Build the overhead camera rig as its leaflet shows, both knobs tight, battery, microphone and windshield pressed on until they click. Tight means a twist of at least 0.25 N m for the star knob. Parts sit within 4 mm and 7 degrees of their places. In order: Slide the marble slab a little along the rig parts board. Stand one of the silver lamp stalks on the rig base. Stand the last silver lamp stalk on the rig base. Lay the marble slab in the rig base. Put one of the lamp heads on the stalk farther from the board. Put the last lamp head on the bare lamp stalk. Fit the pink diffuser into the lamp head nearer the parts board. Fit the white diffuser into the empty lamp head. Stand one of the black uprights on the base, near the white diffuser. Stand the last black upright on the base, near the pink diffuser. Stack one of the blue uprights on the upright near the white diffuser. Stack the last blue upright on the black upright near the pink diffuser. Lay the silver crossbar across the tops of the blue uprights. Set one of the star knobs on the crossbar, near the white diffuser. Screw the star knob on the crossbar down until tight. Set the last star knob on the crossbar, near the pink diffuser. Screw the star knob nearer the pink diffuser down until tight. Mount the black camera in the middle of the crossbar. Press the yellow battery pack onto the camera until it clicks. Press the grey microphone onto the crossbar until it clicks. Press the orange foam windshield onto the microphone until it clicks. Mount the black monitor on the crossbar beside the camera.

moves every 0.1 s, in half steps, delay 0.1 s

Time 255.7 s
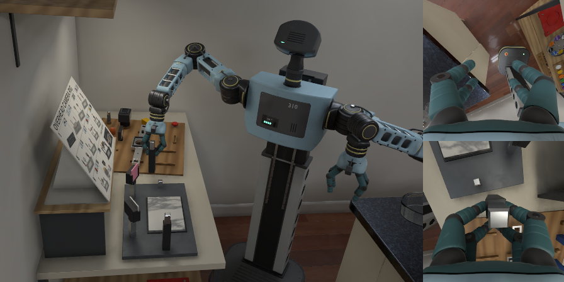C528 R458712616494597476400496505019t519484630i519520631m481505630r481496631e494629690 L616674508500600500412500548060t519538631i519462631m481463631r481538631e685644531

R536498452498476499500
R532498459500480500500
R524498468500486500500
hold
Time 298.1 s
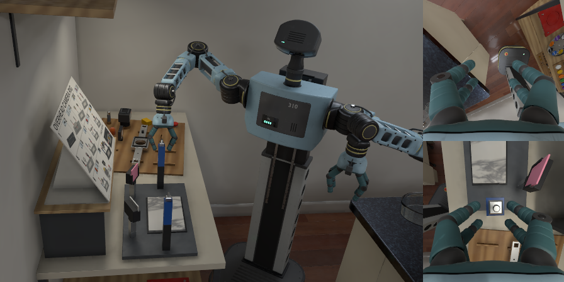C528 R467699604502592462401497488042t519471631i519529631m481529631r481471631e497627691 L617674508500600500412500548060t519538631i519462631m481463631r481538631e686643531

hold
R501492513e512504508
R500484526
R498474539
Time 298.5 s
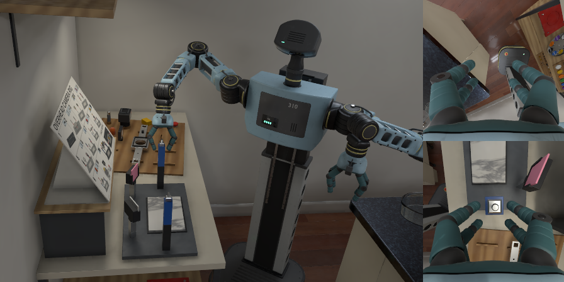C528 R467699604502592462401497488042t519471631i519529631m481529631r481471631e497627692 L617674508500600500412500548060t519538631i519462631m481463631r481538631e686643531

R494470549t500496500i500504500m500504500r500496500
R487478556504500501500
R479492565509500501500t500494500i500505500m500506500r500494500
R468510575514502500500t500492500i500509500m500509500r500491500
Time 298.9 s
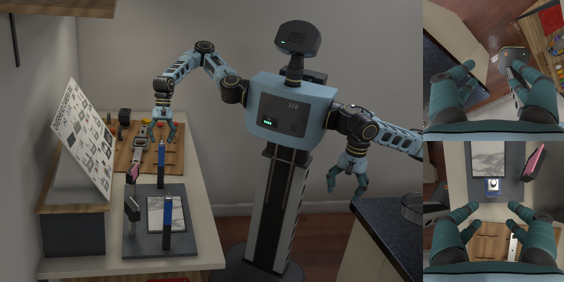C528 R465694612501593463401496488048t519468631i519532631m481532631r481469631e504626695 L617674509500600500412500548060t519538631i519462631m481463631r481538631e686644531

R459522585517504499500t500495500i500505500m500506500r500494500
R453532594520504499500t500488500i500513500m500513500r500487500
R453536598522504500500t500495500i500505500m500505500r500494500
R453538598522504500500t500485500i500516500m500515500r500484500e497496498
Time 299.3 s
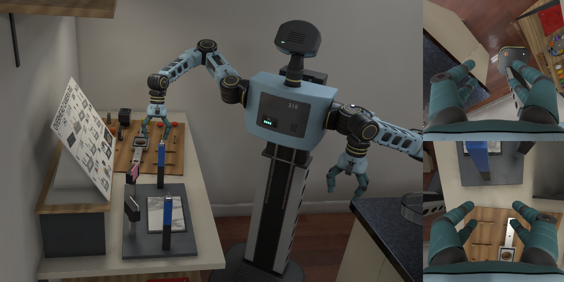C528 R458698627501596471401498489067t519458631i519541631m481541631r481459632e507625696 L617674508500600500412500548060t519538631i519462631m481463631r481538631e686644531

R455536595522504500500t500495500i500506500m500505500r500494500
R458536590520504499500t500488500i500513500m500513500r500487500
R466538585517504499500
R469540580513504502500
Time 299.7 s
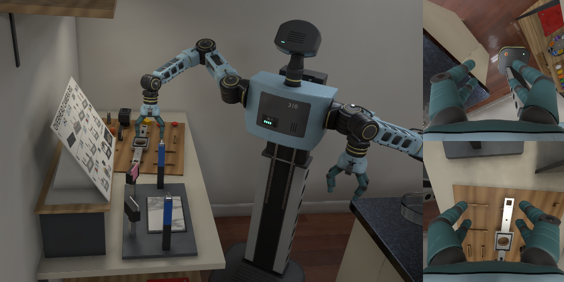C528 R450705642501598482400500491089t519447631i519552631m481552632r481448632e506624696 L617674508500600500412500548060t519538631i519462631m481463631r481538631e686643531

R474540576511504502500r500497499
R477540576511504502500
R478540574509504501500
R479542572509504501500
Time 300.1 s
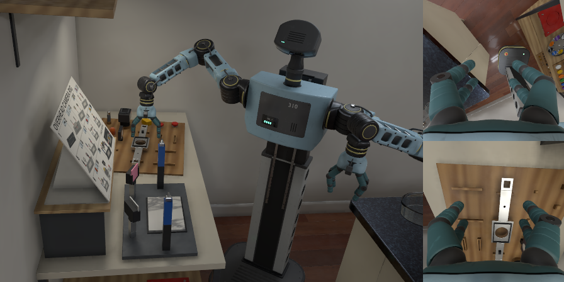C528 R445712656501599488400500493097t519443631i519557631m481557632r481443631e505625696 L617674509500600500412500548060t519538631i519462631m481463631r481538631e686643531

R481542573509504501500e492516502
R481542573509502501500
R481542573509502501500
R481542573509502501500
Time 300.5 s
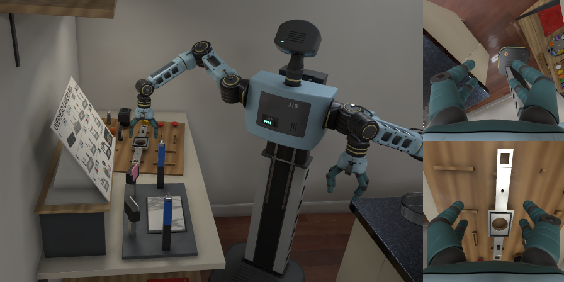C528 R441719668500600493400500495098t519443631i519557631m481557632r481443631e504627696 L617674508500600500412500548060t519538631i519462631m481463631r481538631e686643531

R481542573509504501500
R481538569508504503500
R483534563508504503500
R486528551
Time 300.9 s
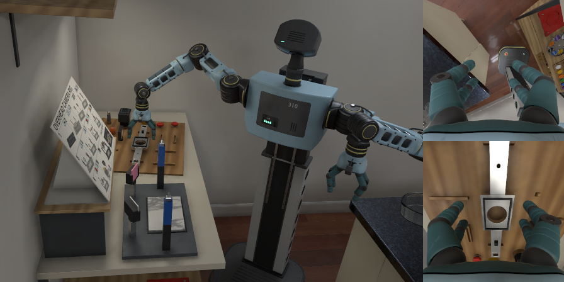C528 R437726680500600497400500497098t519443631i519557631m481557632r481443631e501630695 L616674509500600500412500548060t519538631i519462631m481463631r481538631e686643531

R489520538506502502500
R495510523
hold
R501500503
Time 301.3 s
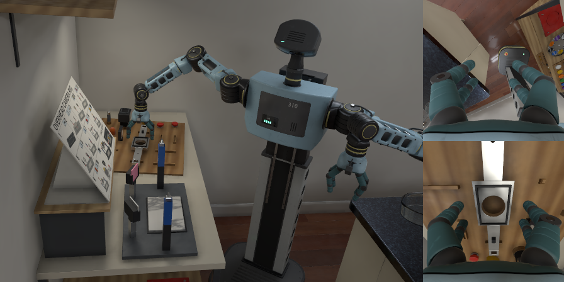C528 R435730686500600500400500498098t519443631i519557631m481557632r481443631e499632694 L616674509500600500412500548060t519538631i519462631m481463631r481538631e686643531

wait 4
R501498498
hold
hold
hold
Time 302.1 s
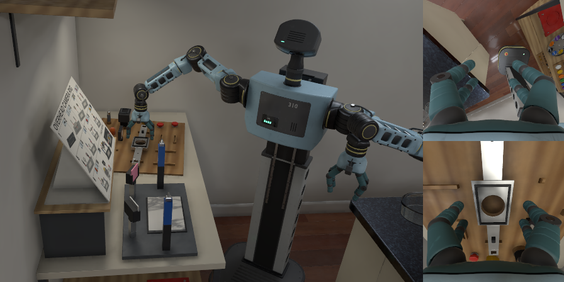C528 R435730686499600500400499498098t519443631i519557631m481557632r481443631e499632694 L616674509500600500412500548060t519538631i519462631m481463631r481538631e686643531

R502510501
R502520501
R502530501
R503534502
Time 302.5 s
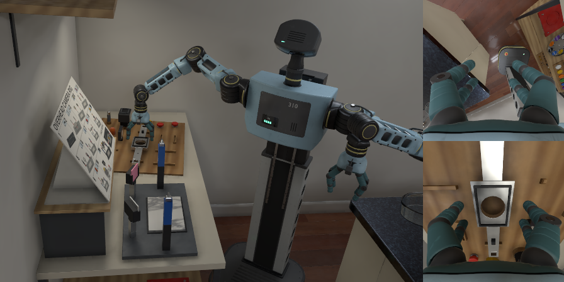C528 R435731686499600500400499498098t519443631i519557631m481557632r481443631e498633694 L617674509500600500412500548060t519538631i519462631m481463631r481538631e686643531

R503536499
R503536502e491522496
R503532502
R503528502
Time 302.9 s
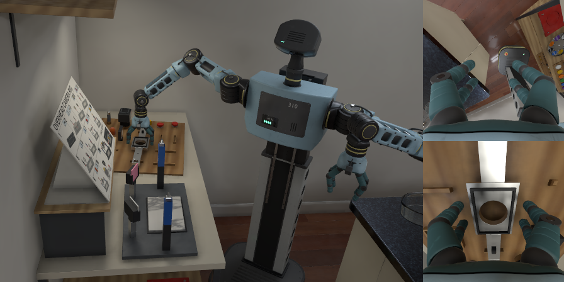C528 R435738686499600500400499498098t519443631i519557631m481557632r481443631e496636693 L616674509500600500412500548060t519538631i519462631m481463631r481538631e686643531

R503516502
hold
hold
hold
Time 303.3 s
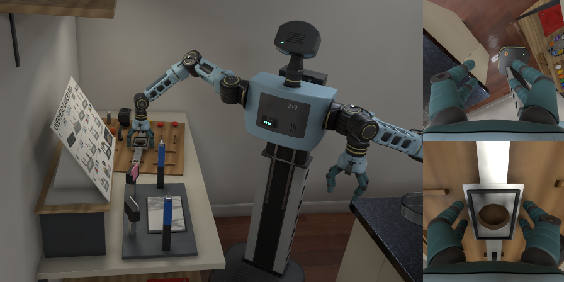C528 R435741686499600500400499498098t519443631i519557631m481557632r481443631e495638693 L616674509500600500412500548060t519538631i519462631m481463631r481538631e685644530

Rt500505500i500495500m500496500r500505500
hold
Rr500505500
Rt500505500i500495500m500496500r500505500
Rt500505500i500495500m500496500r500506500
Rt500505500i500495500r500506500
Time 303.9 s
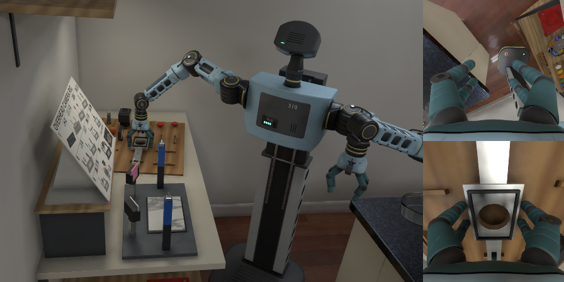C528 R435741686499600500400499498087t519448631i519552631m481553632r481448631e495638693 L616674509500600500412500548060t519538631i519462631m481463631r481538631e685644530

Rt500505500i500495500m500496500r500506500
Rt500505500i500495500m500496500r500506500
Rt500505500i500495500r500506500
Rt500499500i500500501m500496500r500501500
Rt500506500i500491500m500492500r500509500
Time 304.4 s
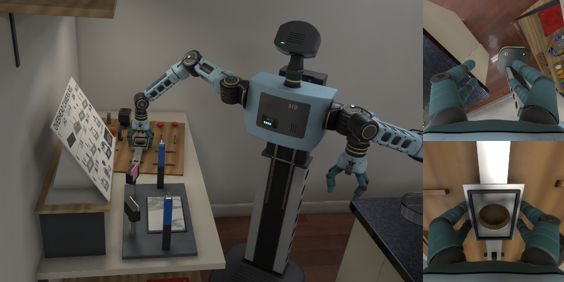C528 R435741686499600500400499498076t519455631i519547631m481547631r481455631e495638693 L617674509500600500412500548060t519538631i519462631m481463631r481538631e685644530

Rt500520499i500469497m500471498r500530497
Rt500534494i500451487m500453489r500549487
Rt500537492i500446483m500447485r500554482
Ri500446483
Rm500447484
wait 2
R502492501
R502482501
R502474501
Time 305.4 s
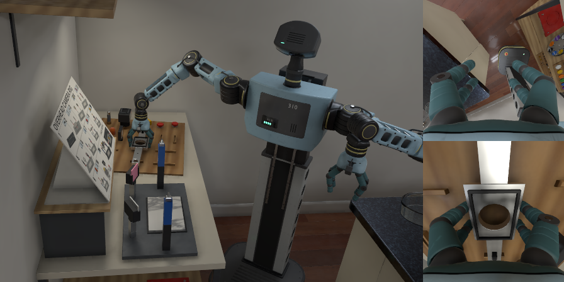C528 R435741686499600500400499498073t519457631i519546631m481546631r481457631e495638693 L616674509500600500412500548060t519538631i519462631m481463631r481538631e685644530

R502470501
R503468499
R503470499
hold
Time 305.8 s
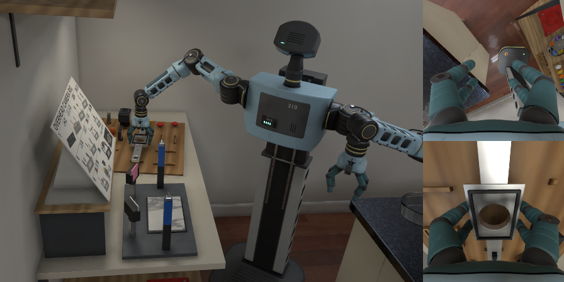C528 R435737686499600500400499498073t519457631i519546631m481546631r481457631e497636693 L616674509500600500412500548060t519538631i519462631m481463631r481538631e685644530

R502488501
hold
hold
R504484498
R504468498
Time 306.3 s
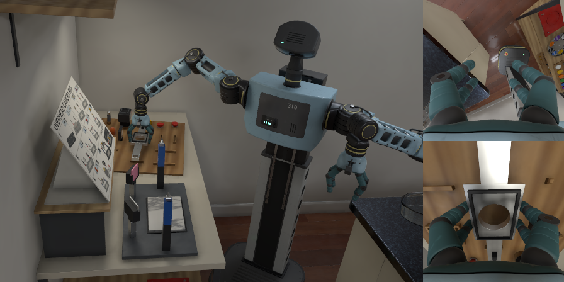C528 R435735687499600500400499498073t519457631i519546631m481546631r481457631e497635694 L616674509500600500412500548060t519538631i519462631m481463631r481538631e685644530

R506448494500498500500
R507432493
R508420491
R509412489
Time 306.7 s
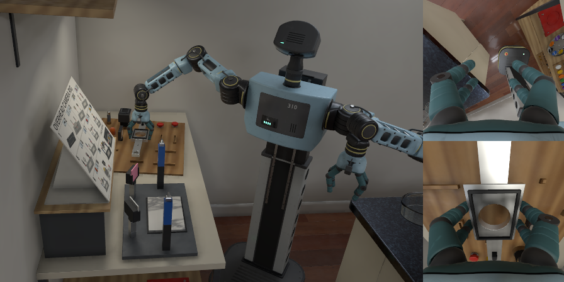C528 R436729686499600500400499497073t519457631i519546631m481546631r481457631e500631694 L616674509500600500412500548060t519538631i519462631m481463631r481538631e685644530

R509410489e534470510
R509410489500498500500
R509410489
R509410489
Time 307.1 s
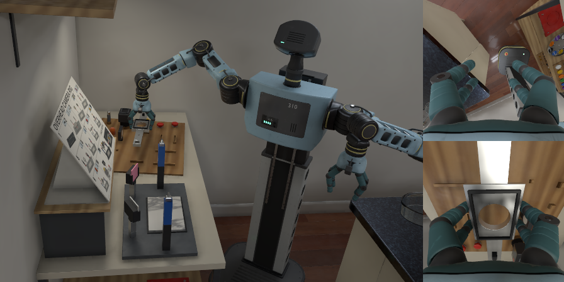C528 R437714684499600500400499497073t519457631i519546631m481546631r481457631e506626696 L616674509500600500412500548060t519538631i519462631m481463631r481538631e685644530

R510410485
R511412479500498500500
R516420468
R523428458500498500500
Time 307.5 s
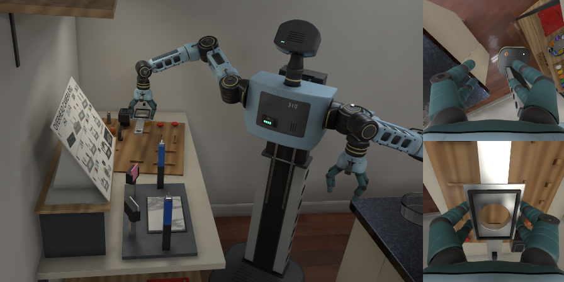C528 R438699682499600500400499496073t519457631i519546631m481546631r481457631e510620696 L616674509500600500412500548060t519538631i519462631m481463631r481538631e686643531

R526438445500498500500e519488500
R529444438500496500500
R530450431
R531452430498496499500
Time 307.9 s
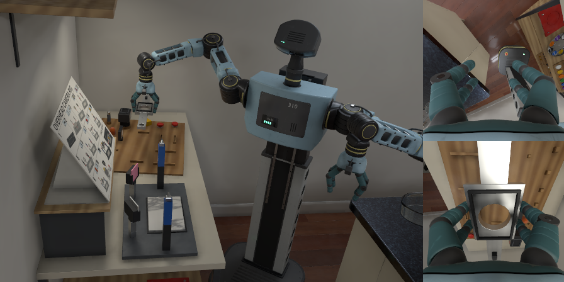C528 R442689674499600501400499495073t519457631i519546631m481546631r481457631e514617696 L616674509500600500412500548060t519538631i519462631m481463631r481538631e686644531

R531454427498496499500
R532458425
R531466420
R531476413498498499500
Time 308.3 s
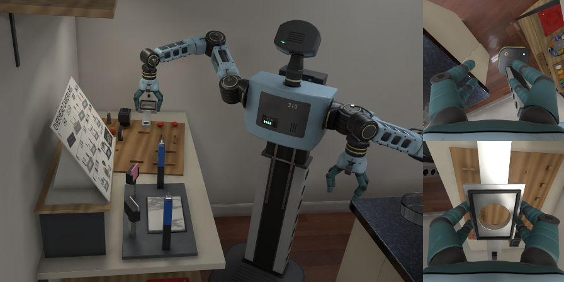C528 R447681662499600501400499493073t519457631i519546631m481546631r481457631e515614695 L616674509500600500412500548060t519538631i519462631m481463631r481538631e685644531

R528486406
R526494402498496499500e463500488
R524498401
R524500401
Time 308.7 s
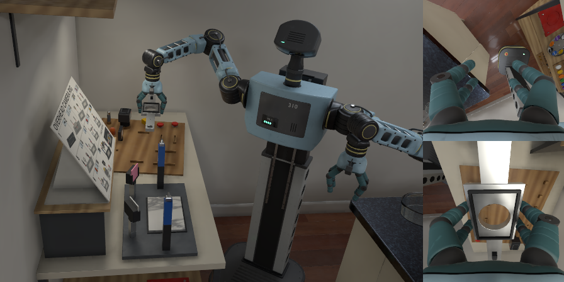C528 R452678646499600501400499491073t519457631i519546631m481546631r481457631e512612693 L616674509500600500412500548060t519538631i519462631m481463631r481538631e686644531

R524500401
R525498399497498501500
R526498398
R528496399
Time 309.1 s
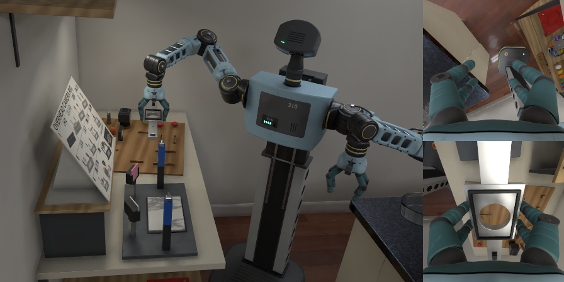C528 R456679630499600501400499490073t519457631i519546631m481546631r481457631e503613689 L616674508500600500412500548060t519538631i519462631m481463631r481538631e686643531

R528496399498498499500
R527496400
R527498400497496501500
R525500399
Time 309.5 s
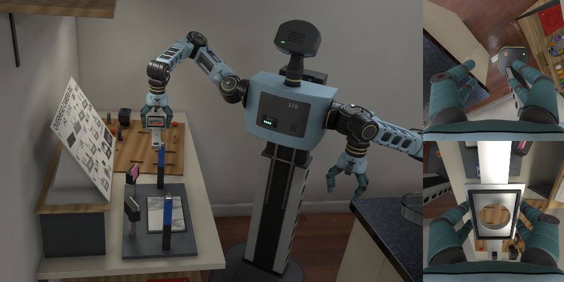C528 R460678613499600501401499489073t519457631i519546631m481546631r481457631e491615682 L616674508500600500412500548060t519538631i519462631m481463631r481538631e686643531

R526500398497496501500
R525498399
R521498413e428586424
R517498430
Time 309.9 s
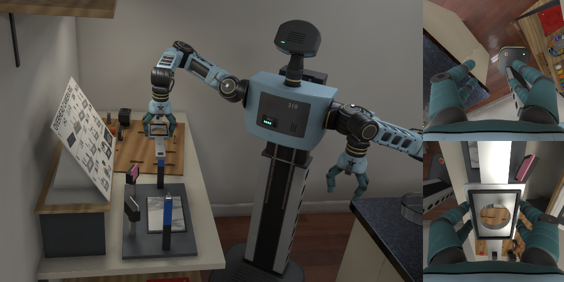C528 R465679595499600501401499487073t519457631i519546631m481546631r481457631e477625670 L617674508500600500412500548060t519538631i519462631m481463631r481538631e686643531

R516496439
R519494431
R523494417497498501500
R524496408497496501500
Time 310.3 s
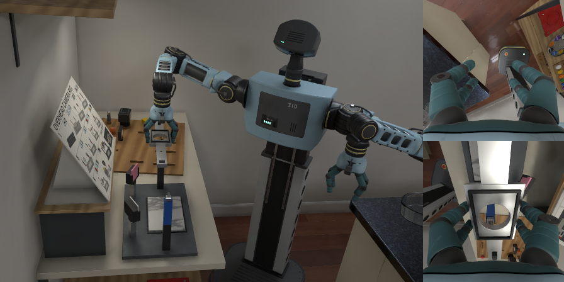C528 R467679584499600501401499488072t519457631i519546631m481546631r481457631e472624659 L616674509500600500412500548060t519538631i519462631m481463631r481538631e686643531

R522498407
R519500417
R515502429
R513502439
